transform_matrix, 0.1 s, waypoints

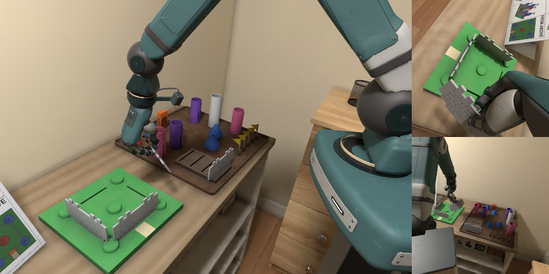R 514 -151 152, -34 -44 -83, 66 52 -54, 1, tips 15 37 124, 21 54 125, 4 52 125. Base. Camera 402 454 557, -4 -86 -51, -100 -1 9
matrix: -0.669 0.661 -0.340 0.514 0.735 0.519 -0.436 -0.151 -0.112 -0.542 -0.833 0.152; gripper: 0.001; thumb: 0.015 0.037 0.124; index: 0.021 0.054 0.125; middle: 0.004 0.052 0.125
base: 0.000 0.000 0.000

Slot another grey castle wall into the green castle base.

matrix: -0.911 0.351 -0.217 0.573 0.411 0.724 -0.554 -0.101 -0.037 -0.594 -0.804 0.112; gripper: 0.000; thumb: 0.016 0.042 0.123; index: 0.021 0.051 0.125; middle: 0.004 0.051 0.125
